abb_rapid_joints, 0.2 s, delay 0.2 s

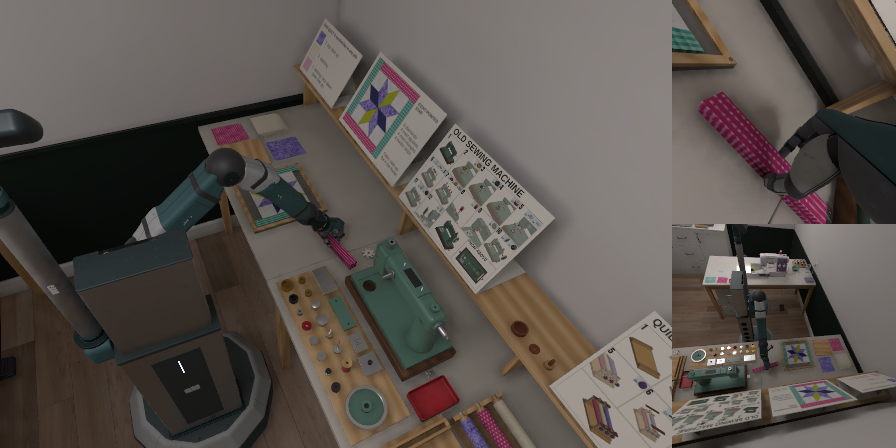R joints 87 42 104 -4 -14, 93 -598 27, -14 -4 -99, 24 -97 0, 15, tips 15 26 124, 15 68 125, 7 43 70. Torso joints 558. Base. Camera -770 -122 1247, 58 -32 -75, -41 -91 7
MoveAbsJ [87.4,42.0,104.1,-4.0,-13.9], vmax, fine, tool0;
g_MoveTo 15.1;
Set_thumb [15.3,25.8,124.4];
Set_index [14.7,68.3,125.0];
Set_middle [6.7,43.4,69.5];
Set_torso [557.7];
Set_base [0.0,0.0,0.0];

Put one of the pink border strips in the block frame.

MoveAbsJ [87.4,41.2,104.2,-3.3,-13.9], vmax, fine, tool0;
g_MoveTo 0.6;
Set_thumb [15.4,30.5,123.5];
Set_index [15.2,63.7,124.1];
Set_middle [6.6,43.4,69.4];
